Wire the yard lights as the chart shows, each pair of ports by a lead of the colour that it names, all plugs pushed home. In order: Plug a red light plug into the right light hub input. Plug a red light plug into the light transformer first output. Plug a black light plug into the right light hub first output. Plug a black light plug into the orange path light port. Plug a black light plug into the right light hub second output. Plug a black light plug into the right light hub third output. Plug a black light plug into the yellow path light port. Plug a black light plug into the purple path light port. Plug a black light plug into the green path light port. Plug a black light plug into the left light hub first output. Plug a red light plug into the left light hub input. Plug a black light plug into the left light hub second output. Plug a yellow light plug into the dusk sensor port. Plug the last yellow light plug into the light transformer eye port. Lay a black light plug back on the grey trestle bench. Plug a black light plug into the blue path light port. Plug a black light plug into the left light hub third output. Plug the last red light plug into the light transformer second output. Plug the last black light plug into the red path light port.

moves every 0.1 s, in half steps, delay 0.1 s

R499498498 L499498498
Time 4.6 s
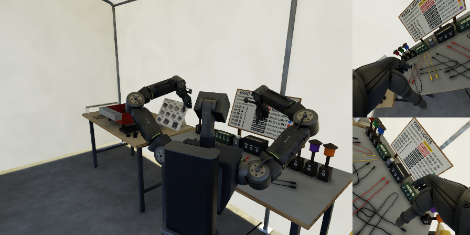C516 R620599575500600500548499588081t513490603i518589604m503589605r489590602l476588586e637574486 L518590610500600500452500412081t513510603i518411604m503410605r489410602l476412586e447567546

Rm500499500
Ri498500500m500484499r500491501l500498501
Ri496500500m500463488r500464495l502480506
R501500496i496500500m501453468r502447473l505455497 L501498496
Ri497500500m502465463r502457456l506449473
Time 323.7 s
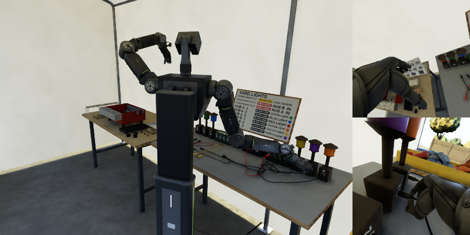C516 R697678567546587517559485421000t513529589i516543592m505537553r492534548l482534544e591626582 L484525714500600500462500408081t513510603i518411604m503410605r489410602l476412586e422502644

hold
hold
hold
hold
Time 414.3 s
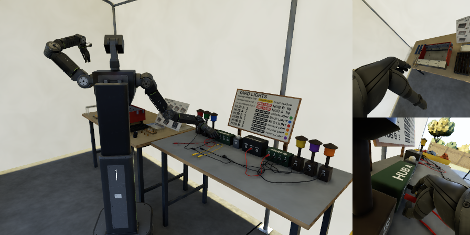C516 R581677710546588513558482420013t514522590i514557592m505536562r492534555l482533548e482619693 L313525764500600500506500400081t513510603i518411604m503410605r489410602l476412586e287502673

R479502481
R484502482
hold
R496500493
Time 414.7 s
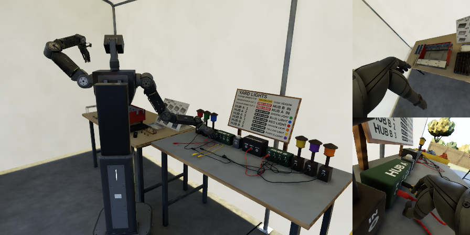C516 R578677707546588513558482420013t514522590i514557592m505536562r492534555l482532550e478622692 L313525764500600500506500400081t513510603i518411604m503410605r489410602l476412586e287502673

hold
hold
R499498498
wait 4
R500498500t501505500i501495500
R503496501
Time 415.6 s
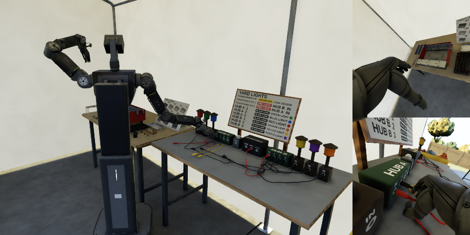C516 R578677707546588513558481420012t514522590i514557592m505536562r492534555l482532550e477622692 L313525764500600500506500400081t513510603i518411604m503410605r489410602l476412586e287502673

Rt500504500i500495500
Ri501495500
Ri501495500
R499498498t500501500i501494500
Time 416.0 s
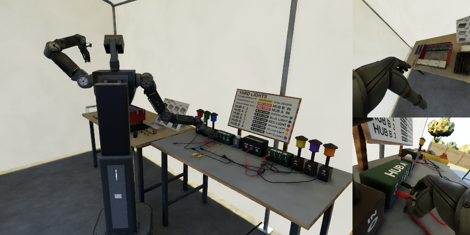C516 R578677707546588513558481420004t515527590i515551592m505536562r492534555l482532550e478621692 L313525764500600500506500400081t513510603i518411604m503410605r489410602l476412586e287502673

Rt500502500i500494500
Rt500503500i500495499
Rt500500499i500499499
Rt501502498i501497497m500500499r500500499l500500499
Rt501504498i501496497m500500497r500500497l500500498
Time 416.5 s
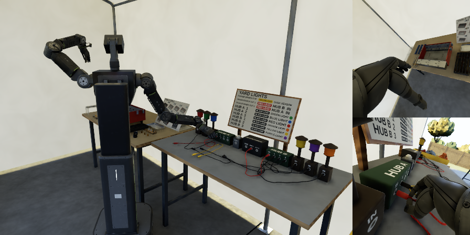C516 R578677707546588513558481420000t514528590i516545592m505536562r492534555l482532550e478622692 L313525764500600500506500400081t513510603i518411604m503410605r489410602l476412586e287502673

Rt500503499
R500498500t500504499i500497499m500500497l501500498
R503498503m500500497r500500498l501500498
R505498503i501496499r500500498
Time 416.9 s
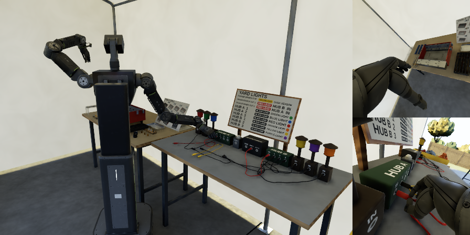C516 R578677707546588513558481420000t515529590i516544591m505536559r492534553l482533548e478622692 L313525764500600500506500400081t513510603i518411604m503410605r489410602l476412586e287502673

R506496505t501504498i501495498m500500497r500500498l500500498
R508498506t501505498r500500498l500500498
R511500507t501506497i501494496m500500497r500500498
R511500509t501507497i501493496r500501498l500501498
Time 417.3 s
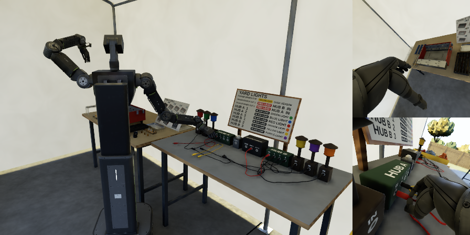C516 R579676707546588513557481420000t514529590i516544591m505536556r492534550l483533546e478621692 L312525763500600500506500400081t513510603i518411604m503410605r489410602l476412586e287502673

R511500509t502508496i502492495m500501498
R511500509t502509496i502491495
R511500509m500501499r499501499l500501499
R511498509
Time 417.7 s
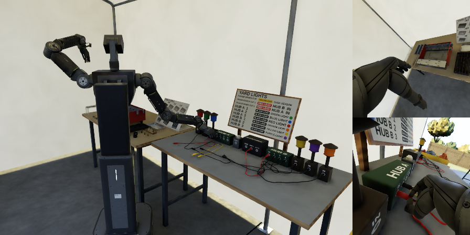C516 R580677708546588513557481420000t514529590i516544591m505537553r492535548l482534544e480620693 L312525764500600500506500400081t513510603i518411604m503410605r489410602l476412586e287502673

R514498510
R515498514
R517498515
R503504501
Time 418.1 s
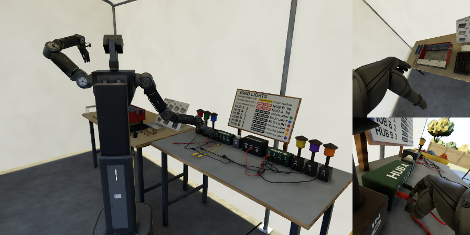C516 R580676708546588513557481420000t514529590i516545591m505538553r491535548l482534543e481620693 L312525763500600500506500400081t513510603i518411604m503410605r489410602l476412586e287502673

hold
R503504501
hold
hold
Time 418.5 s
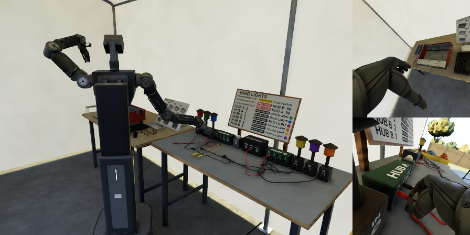C516 R580677708546588513557481420000t514530590i516545592m505538553r491535548l482534543e480620692 L313525764500600500506500400081t513510603i518411604m503410605r489410602l476412586e287502673

hold
R501500502
R496500499
R493500498
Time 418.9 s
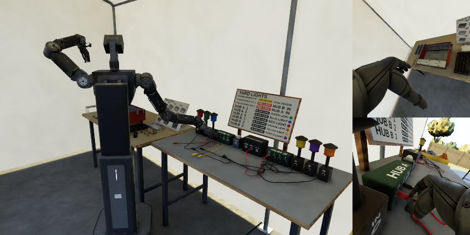C516 R580676708546588513557481420000t514529590i516545592m505538553r491535548l482534543e479621692 L313525764500600500506500400081t513510603i518411604m503410605r489410602l476412586e287502673

R492500496
hold
hold
hold
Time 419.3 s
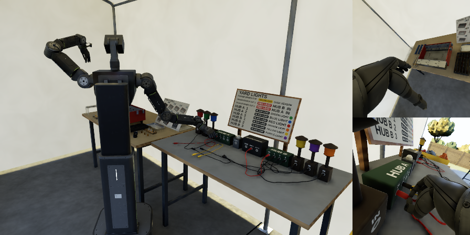C516 R579677708546588513558481420000t515530590i516544592m505538553r491535548l482534543e478621692 L313525764500600500506500400081t513510603i518411604m503410605r489410602l476412586e287502673

hold
Rt499507496i502492495r500501499l500501499
Rt499506497i501493496
Rt499505497i501494496
Rt499504498i501495497
Rt499503498l500500501
Rt499503499i501496498
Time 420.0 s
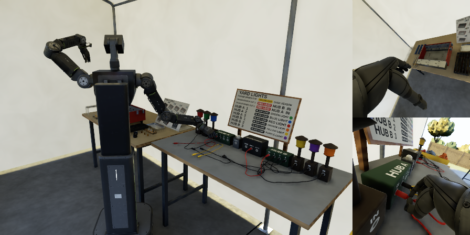C516 R579677707546588513558481420000t515529590i516544592m505538553r491536547l482535543e478621692 L313525764500600500506500400081t513510603i518411604m503410605r489410602l476412586e287502673

Rt500501499i500499499l501500500
Rt500499500i500501500l500500499
Ri500502500
Rt500497500
Rt500497500i499503500l500500501
Rt500492501i499510500m500499504r500500501l501499503
Rt499491501i498513500m500498506r500498505l501498505
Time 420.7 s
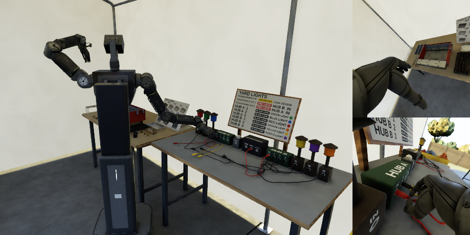C516 R579677707546588513558481420003t515527590i515547592m505538553r491536547l481535543e478621692 L313525764500600500506500400081t513510603i518411604m503410605r489410602l476412586e287502673

Rt499494501m500499506r500499504l500499503
Rt499498500m500500505r500498505l500499504
R499496498m500501504r500499504l501499503
R497486497r500499504
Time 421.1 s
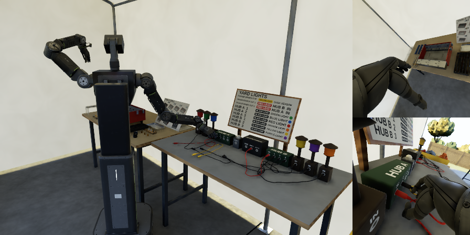C516 R579677707546588513558481420015t514520591i514559592m505536560r491534552l481533548e478621692 L313525764500600500506500400081t513510603i518411604m503410605r489410602l476412586e287502673

R494472494r500500502
R491458490l500500501
R488454487
R490466488
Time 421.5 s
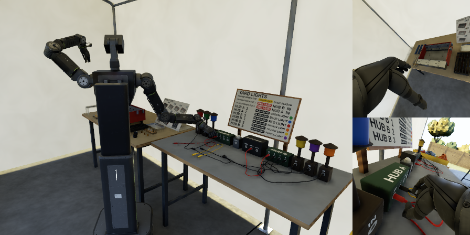C516 R578672707546588513558482420016t514520591i514559592m505537562r491534555l482533550e475622692 L313525764500600500506500400081t513510603i518411604m503410605r489410602l476412586e287502673

hold
hold
hold
R494498494502496499500
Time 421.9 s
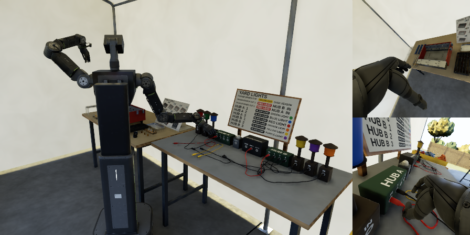C516 R577668706546588513558481420016t514520591i514559592m505537562r491534555l482533550e473623692 L313525764500600500506500400081t513510603i518411604m503410605r489410602l476412586e287502673

R486496490504492499500
R476492483504486501500
R467488477507480502500
R461486470507472502500
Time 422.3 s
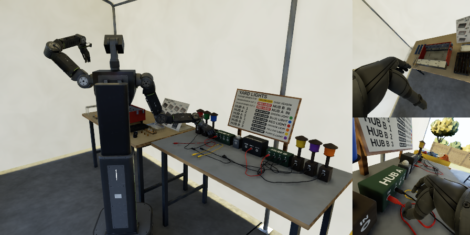C516 R574668704545588517562483423016t514520591i514559592m505537562r491534555l482533550e470625690 L313525764500600500506500400081t513510603i518411604m503410605r489410602l476412586e287502673

R456484468509468503500
R456484468509464503500
R457482470508464504500
R458486473508462504500
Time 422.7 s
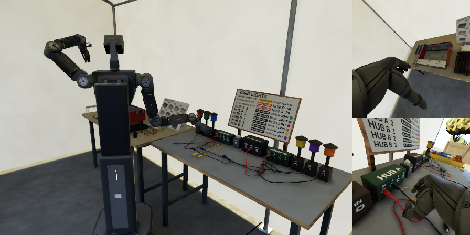C516 R565665699538587531578489438016t514520591i514559592m505537562r491534555l482533550e459630676 L313525764500600500506500400081t513510603i518411604m503410605r489410602l476412586e287502673

R459490477506462505500
R462494480505462503500
R467496481503462503500
R467498483504462505500
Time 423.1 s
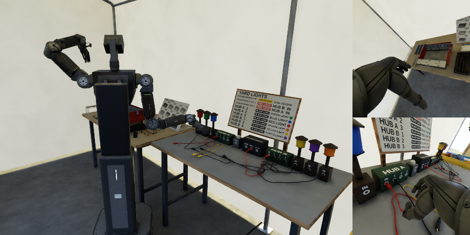C516 R559663696529587540588491454016t514520591i514559592m505537562r491534555l482533550e455631665 L313525764500600500506500400081t513510603i518411604m503410605r489410602l476412586e287502673

R468496485504462505500
R469494487504462505500
R469494487504462505500
R469494487504462505500
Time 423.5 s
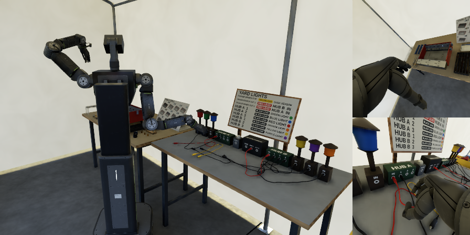C516 R553662694517587546597494475016t514520591i514559592m505537562r491534555l482533550e454628649 L313525764500600500506500400081t513510603i518411604m503410605r489410602l476412586e287502673

R469496489502462506500
R470496491501462504500
R470496493501462504500
R473496494501462504500
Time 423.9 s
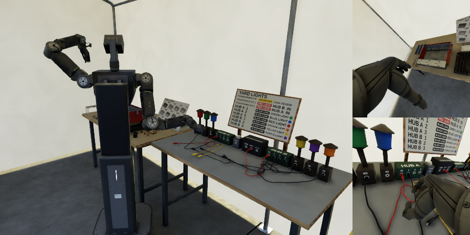C516 R547661692505587549600496498016t514520591i514559592m505537562r491534555l482533550e456623635 L313525764500600500506500400081t513510603i518411604m503410605r489410602l476412586e287502673

R473498496501462504500
R476500497501462504500
R477502499501462504500e546446446
R478502503501460504500
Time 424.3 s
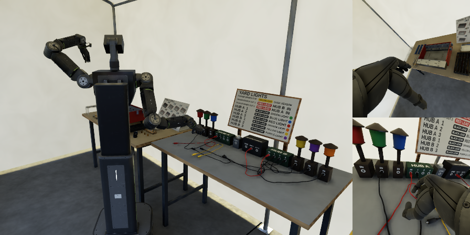C516 R541661692490587549597498523016t514520591i514559592m505537562r491534555l482533550e463613622 L313525764500600500506500400081t513510603i518411604m503410605r489410602l476412586e287502673

R476502503499462503500
R481502506499466503500
R483500507500472500500
R490500507500478500500
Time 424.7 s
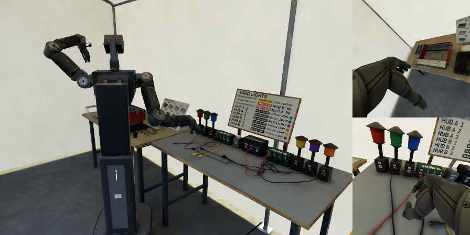C516 R537661693480587546591499541016t514520591i514559592m505537562r491534555l482533550e469607617 L313525763500600500506500400081t513510603i518411604m503410605r489410602l476412586e287502673

R491500505500482500500
hold
hold
R500498500
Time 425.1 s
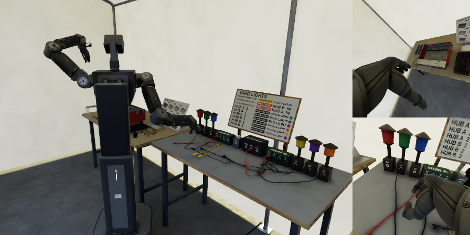C516 R536661694476587544587499550016t514520591i514559592m505537562r491534555l482533550e472604616 L313525764500600500506500400081t513510603i518411604m503410605r489410602l476412586e287502673

hold
hold
B499500500
B493496502
B483489506
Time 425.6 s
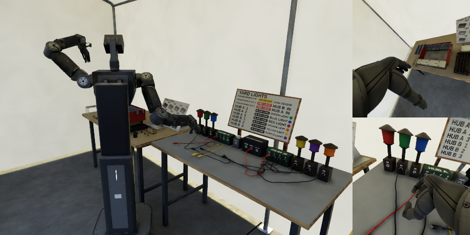C516 R536661694476587544587499550016t514520591i514559592m505537562r491534555l482533550e472604616 L313525764500600500506500400081t513510603i518411604m503410605r489410602l476412586e287502673

B471482510
B460476513
B452471516
B449468517
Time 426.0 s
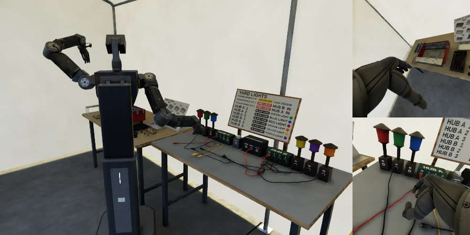C516 R543661685475587543585499553016t514520591i514559592m505537562r491534555l482533550e481604607 L318525748500600500509500400081t513510603i518411604m503410605r489410602l476412586e294502659

B449468517
B451470517
B457474515
B466479511
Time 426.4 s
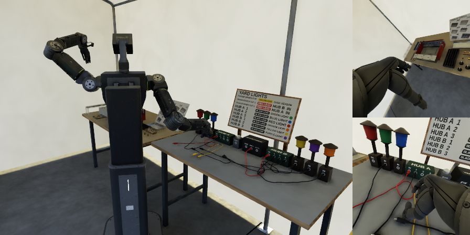C516 R556661671472587542582499557016t514520591i514559592m505537562r491534555l482533550e498604591 L329525722500600500515501401081t513510603i518411604m503410605r489410602l476412586e308502634

B478486507
B490494504
hold
hold
